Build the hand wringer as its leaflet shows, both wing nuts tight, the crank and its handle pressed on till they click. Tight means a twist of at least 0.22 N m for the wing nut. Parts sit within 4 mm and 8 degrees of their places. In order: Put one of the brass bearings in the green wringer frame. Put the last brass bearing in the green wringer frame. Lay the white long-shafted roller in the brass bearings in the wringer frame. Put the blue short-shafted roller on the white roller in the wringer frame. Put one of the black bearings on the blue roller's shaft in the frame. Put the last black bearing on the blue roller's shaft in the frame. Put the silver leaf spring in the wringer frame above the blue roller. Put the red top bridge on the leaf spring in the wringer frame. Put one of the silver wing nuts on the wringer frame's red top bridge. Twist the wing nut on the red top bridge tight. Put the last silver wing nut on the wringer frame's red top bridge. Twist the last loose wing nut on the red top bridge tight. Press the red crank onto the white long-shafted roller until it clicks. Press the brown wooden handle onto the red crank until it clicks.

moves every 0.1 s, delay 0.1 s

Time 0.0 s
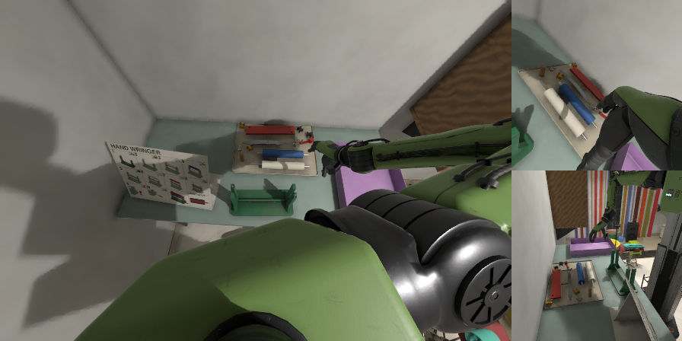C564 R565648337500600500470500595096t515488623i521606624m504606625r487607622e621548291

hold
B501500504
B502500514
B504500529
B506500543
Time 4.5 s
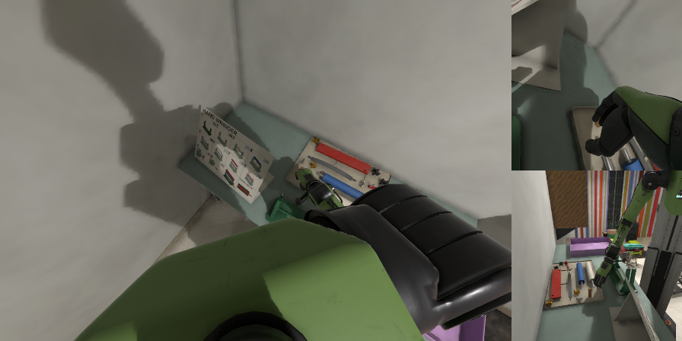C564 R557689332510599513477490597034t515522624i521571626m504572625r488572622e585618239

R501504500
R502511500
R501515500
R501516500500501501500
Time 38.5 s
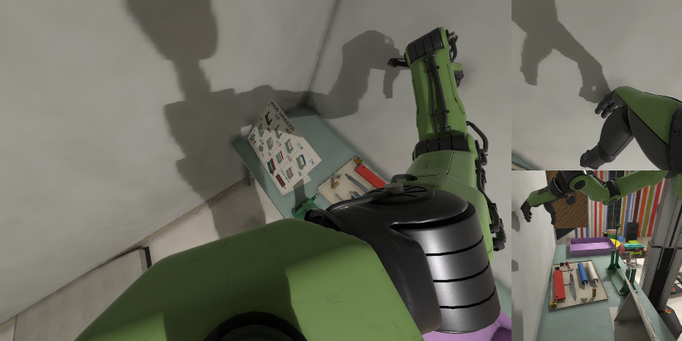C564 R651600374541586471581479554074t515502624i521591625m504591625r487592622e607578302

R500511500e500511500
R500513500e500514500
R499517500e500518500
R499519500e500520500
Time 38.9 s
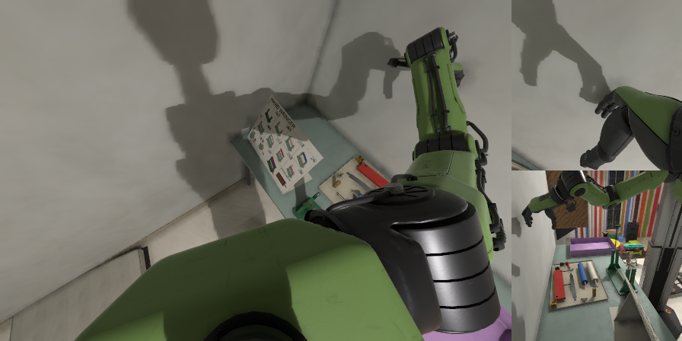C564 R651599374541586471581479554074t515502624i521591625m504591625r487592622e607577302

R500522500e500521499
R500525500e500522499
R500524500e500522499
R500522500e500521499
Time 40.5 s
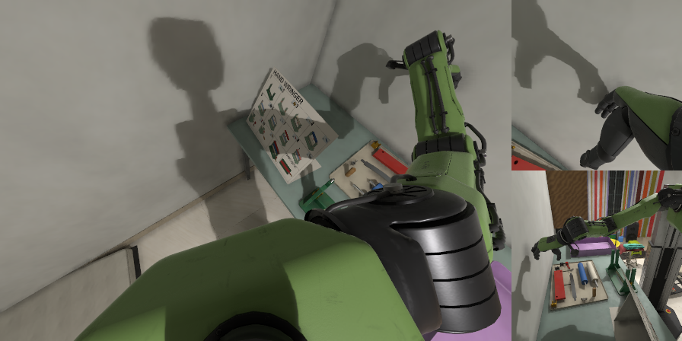C564 R651601374541586471581479554074t515502624i521591625m504591625r487592622e606578302

R500519500e500520500
R499519500e500520500
R500519500e500520500
R500521500e500521499
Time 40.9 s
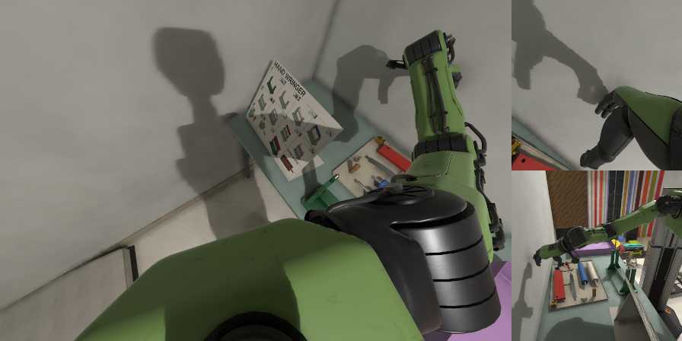C564 R651601374541586471581479554074t515502624i521591625m504591625r487592622e606578302

R500520500e500521499
R499521500e500521499
R499520500e500520499
R500519500e500519500
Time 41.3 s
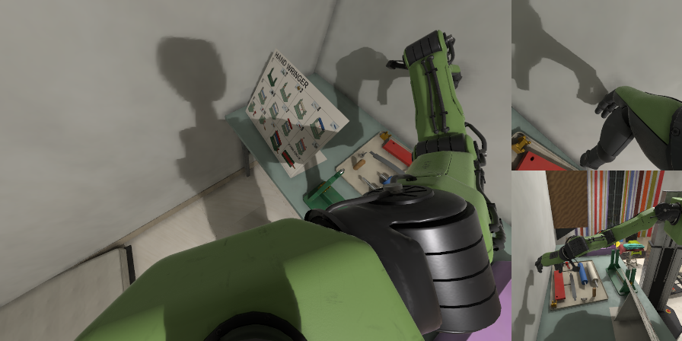C564 R651601374541586471581479554074t515502624i521591625m504591625r487592622e607578302

R500518500e500519500
R500519500e500520500
R500520500e500521499
R500521500e500521499
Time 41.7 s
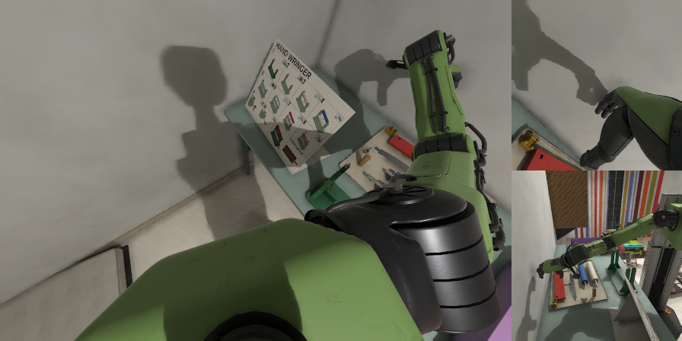C564 R651601374541586471581479554074t515502624i521591625m504591625r487592622e607578302

R499520500e500520499
R499518500e500519500
R500519500e500520500
R500520500e500521500
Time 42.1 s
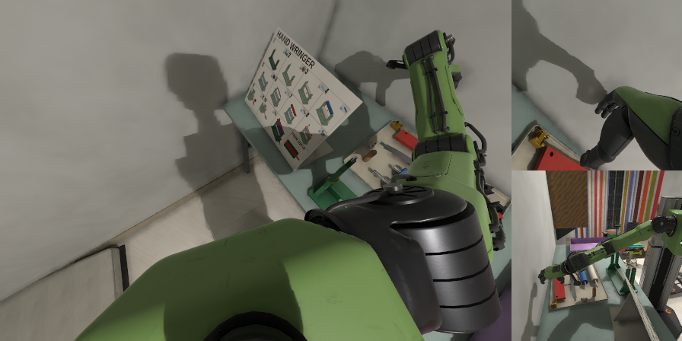C564 R651601374541586471581479554074t515502624i521591625m504591625r487592622e607578302

R500521500e500521499
R500520500e500520499
R500519500e500520500
R499520500e500521500
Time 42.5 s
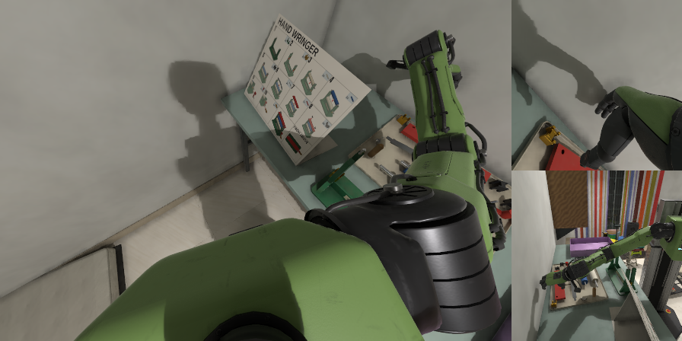C564 R651601374541586471581479554074t515502624i521591625m504591625r487592622e607578302

R499519500e500520500
R500517500e500519500
R500514500e501518500
R500511500e501514500
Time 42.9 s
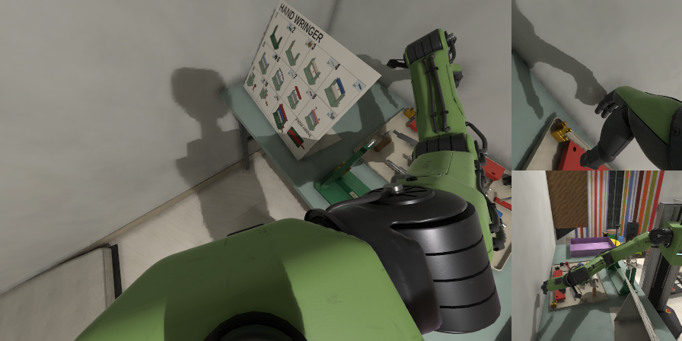C564 R651600374541586471581479554074t515502624i521591625m504591625r487592622e607578302

R500508500e500509500
Re500505499
R499502499
hold
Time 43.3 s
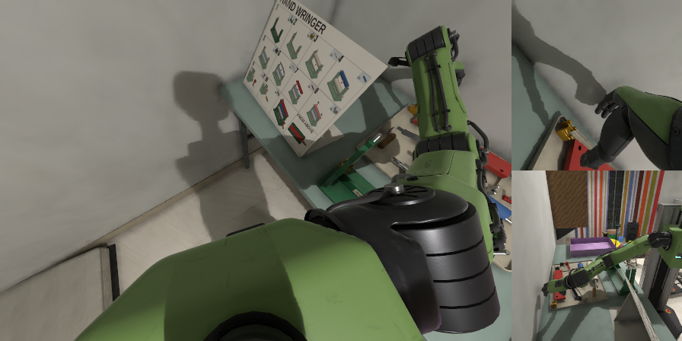C564 R651599374541586471581479554074t515502624i521591625m504591625r487592622e607578302

R500501500
hold
hold
R500509501t500506500i500493500m500494500r500495500
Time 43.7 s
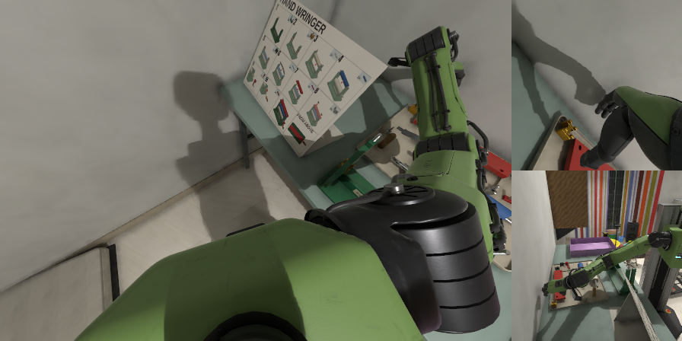C564 R651599374541586471581479554074t515502624i521591625m504591625r487592622e607578302

R501519503501499500500t500512500i500487500m500488500r500489500
R501522504t500512500i500487500m500488500r500489500
R501519503501499501500t500510500i500495500m500495500r500490500e497507499
R501516503501499501500t500503500i500497500m500496500r500495500e497501498
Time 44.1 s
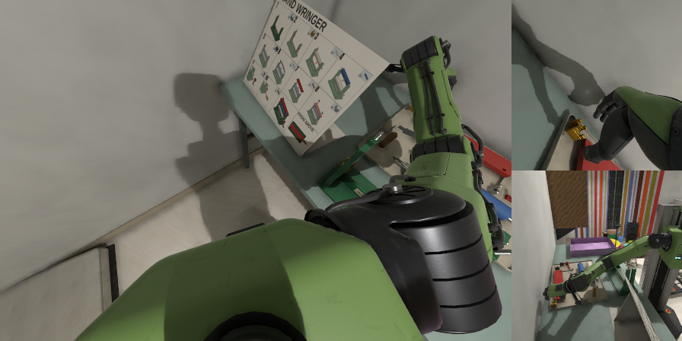C564 R651605375541587473581479555050t515514624i521578625m504580625r487581622e606579302

R501513503502499500500t500502500
R500514502501499501500t500501500i500497500m500498500
R501512503501499501500i499500500m500499500
R501508503t500504500i500498500m500498500
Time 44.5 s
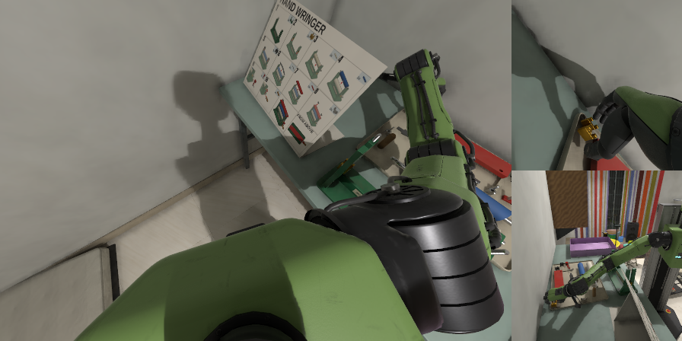C564 R652613377540588475580479556045t515517624i521575625m504577625r488577622e605583301

R500504501t500501500i500501500m500499500
R500501500
R500501500
Rt501498500
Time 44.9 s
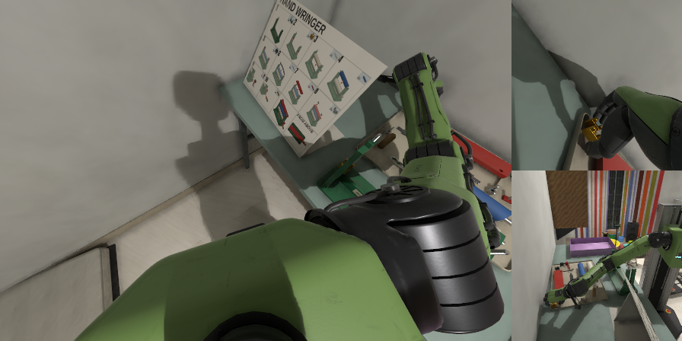C564 R652614377540588476580479556042t515519624i521576625m504576625r488577622e605584301

hold
Rt501503500i500496500m500496500r500495500
R500500500t500511500i500488500m500488500r500487500
R500499500t500511500
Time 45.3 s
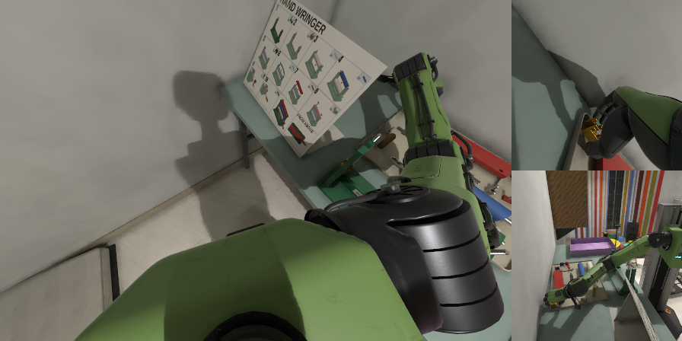C564 R652614377540588476580479556039t515520624i521574625m504573625r487574622e605584301

Rt500502500i500499500m500501500r500496499
Rt501506498i500496499m500499499r500496499
Rt501508498i500496499m500498499
Rt501510498i500494499m500495499r500496500
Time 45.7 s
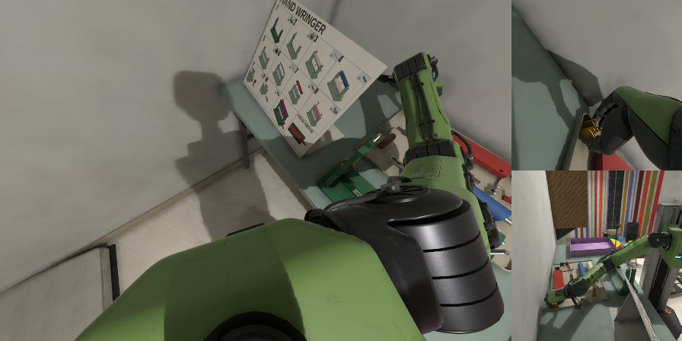C564 R652614377540588476580479556025t515528624i521567625m504568625r487565621e605583301

Rt501509498i499494498
Rt501510497i499493498m500496499
Rt501511497
hold
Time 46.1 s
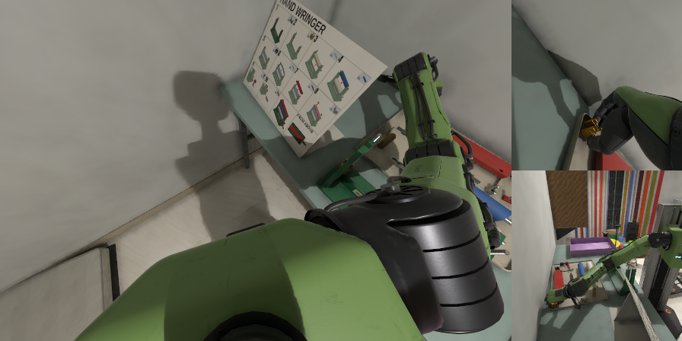C564 R652614377540588476580479556023t515529624i521566625m504566625r487562621e605584301

hold
R500499500
R500496500
R500493500e500493500
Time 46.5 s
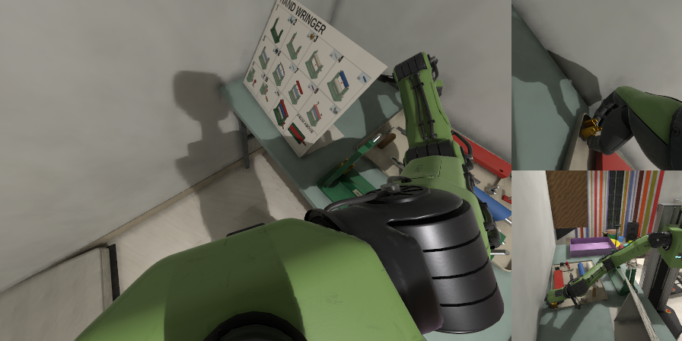C564 R652614377540588476580479556023t515529624i521566625m504566625r487562621e605583301

R499489500e500489500
R499487500e500486500
R499484500e500484500
R500481500e500481500
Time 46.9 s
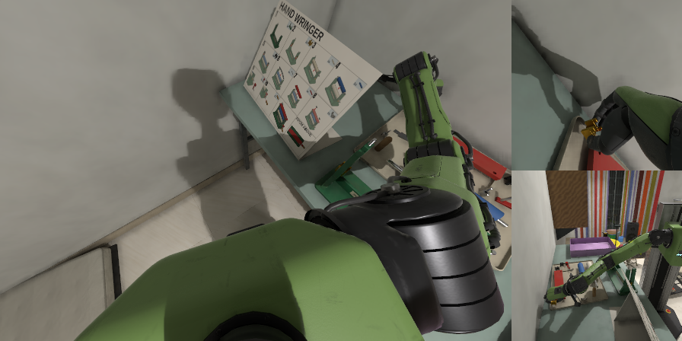C564 R652614377540588476580479556023t515529624i521566625m504566625r487562621e605584301

R500478500e500479500
R500475500e500478501
R500475500e500478501
R500477500e500479500
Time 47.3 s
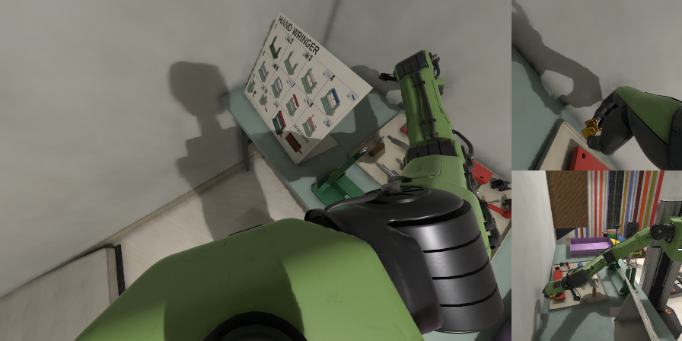C564 R652613377540588476580479556023t515529624i521566625m504566625r487562621e605584301

R499479499e500480500
R499480499e500480500
R500479500t500511497e500479500
R500479500e500479500
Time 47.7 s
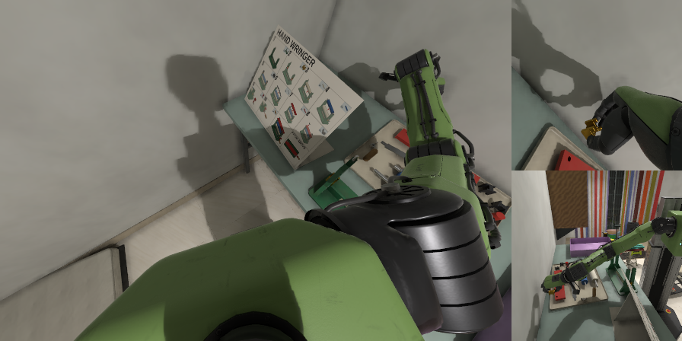C564 R652612377540588475580479556023t515529624i521566625m504566625r487562621e605584301

R499478500e500479500
R499480499e500480500
R500479499e500480500
R500480500e500480500
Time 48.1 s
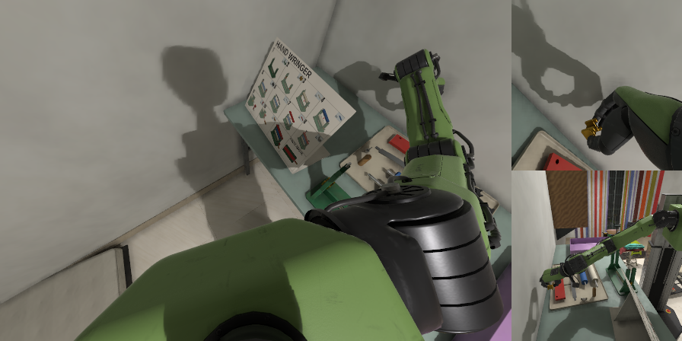C564 R652613377540588475580479556023t515529624i521566625m504566625r487562621e605584301

R500478500e500479500
R499479500e500479500
R500478500e500479500
R500479500e500480500
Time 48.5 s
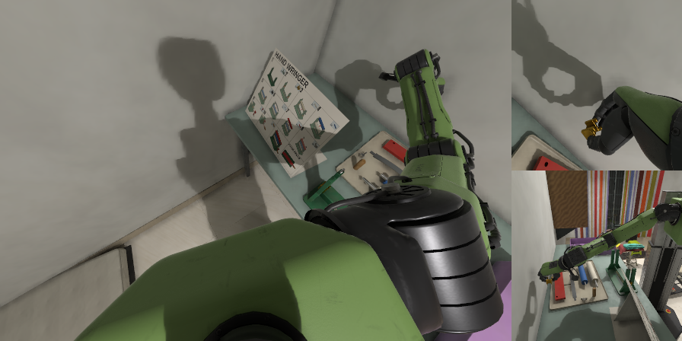C564 R652613377540588476580479556023t515529624i521566625m504566625r487562621e605584301

R500479500e500480500
R499480500e500480500
R499480499e500480500
R499479499e500479500
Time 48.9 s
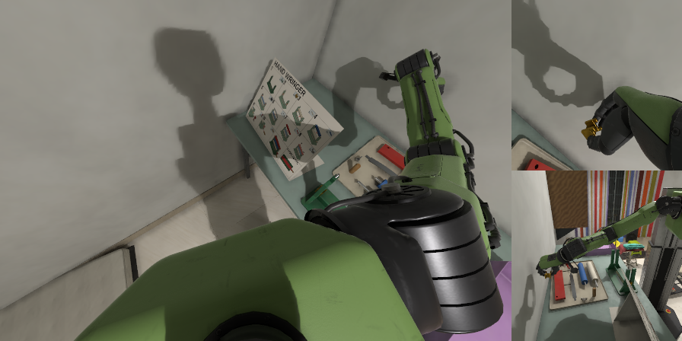C564 R652613377540588476580479556023t515529624i521566625m504566625r487562621e605584301

R500477500e500478500
R500478500e500479500
R500479500e500480500
R500480500e500480500
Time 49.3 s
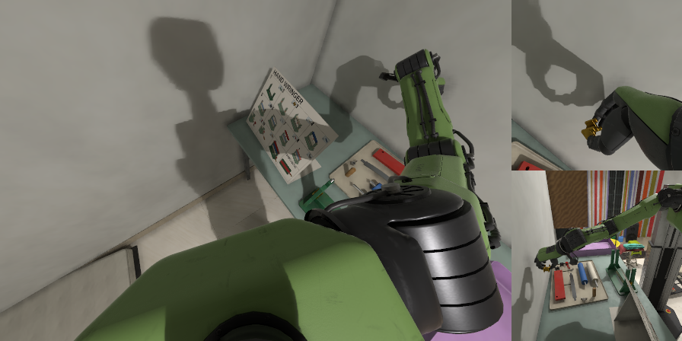C564 R652612377540588476580479556023t515529624i521566625m504566625r487562621e605584301

R500479500e500479500
R499478499e500479500
R499478499e500479500
R500479500e500479500
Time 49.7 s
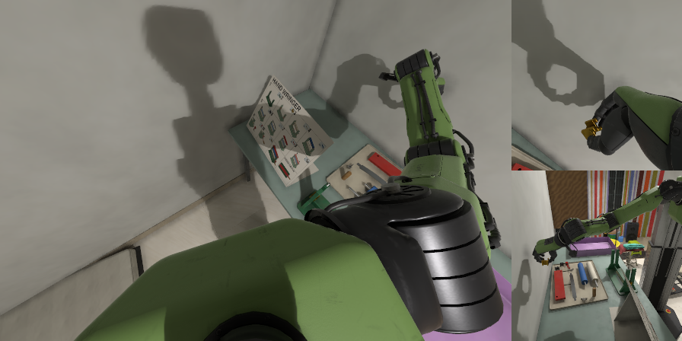C564 R652613377540588475580479556023t515529624i521566625m504566625r487562621e605584301

R500479500e500479500
R499478500e500479500
R499478500e500479500
R500479499e500480500
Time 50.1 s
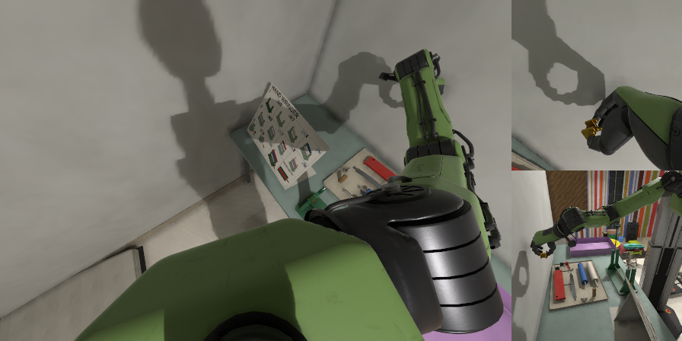C564 R652613377540588476580479556023t515529624i521566625m504566625r487562621e605584301

R500479499e500480500
R500480500e500480500
R499479500e500480500
R499480500e500480500
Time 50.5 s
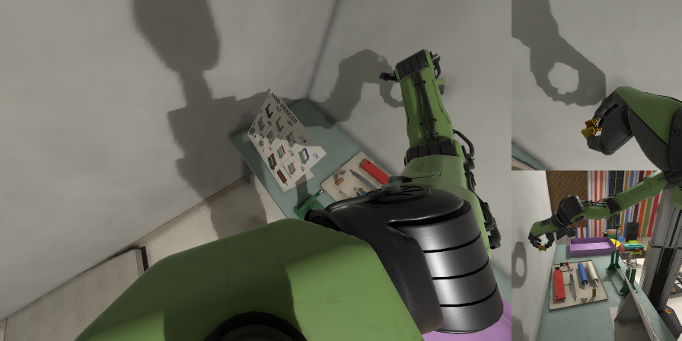C564 R652613377540588476580479556023t515529624i521566625m504566625r487562621e605584301

R499482500e500481499
R500486499e499482499
R500489500e500487499
R500492500e500492500
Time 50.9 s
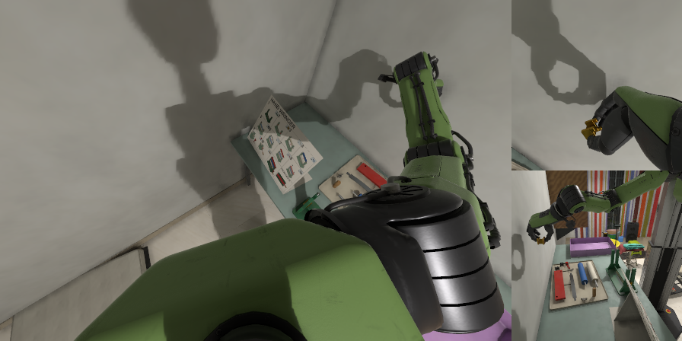C564 R652614377540588476580479556023t515529624i521566625m504566625r487562621e605584301

Re500496500
hold
hold
R499496500e500496500
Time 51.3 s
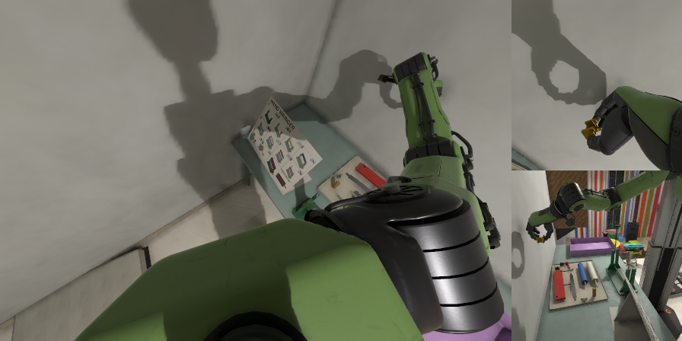C564 R652614377540588476580479556023t515529624i521566625m504566625r487562621e605583301

R499489500e500490500
R499483500e500484500
R499481500e500482500
R500486500e500485500
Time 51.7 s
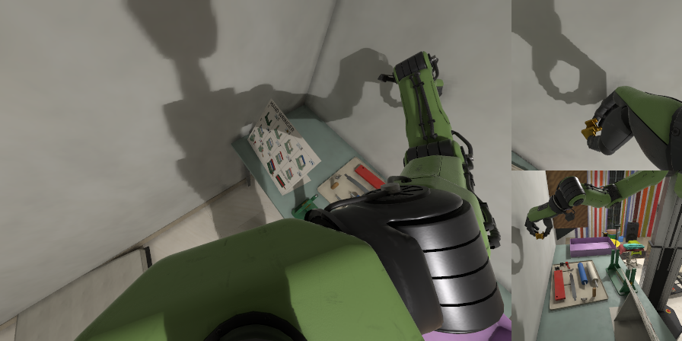C564 R652614377540588476580479556023t515529624i521566625m504566625r487562621e605584301

R500494500
hold
hold
Rt500511497i501494499m500495498
